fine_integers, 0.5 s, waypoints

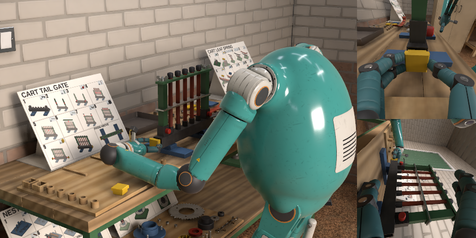R 287 -174 963, 23 95 21, -23 -16 96, 126, tips 0 -75 146, 12 74 147, -12 74 147. L 434 178 905, 4 -99 -14, -100 -4 -1, 34, tips 0 26 145, 12 -25 146, -12 -25 146. Base. Camera -721 1568 1523, 58 -77 -28, -80 -60 -1
28727,-17380,96268,404,17888,21633,12610,0,-7495,14555,1151,7367,14672,-1152,7368,14672,43415,17805,90460,13376,-13042,11713,3425,0,2623,14481,1151,-2528,14599,-1152,-2496,14602,0,0,0

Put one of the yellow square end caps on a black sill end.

28722,-17384,96267,403,17888,21634,12610,0,-7487,14560,1151,7360,14675,-1151,7360,14675,43394,17050,90426,13375,-13046,11715,1956,0,674,13802,1151,-1154,14204,-1152,-1118,14205,-5,0,0
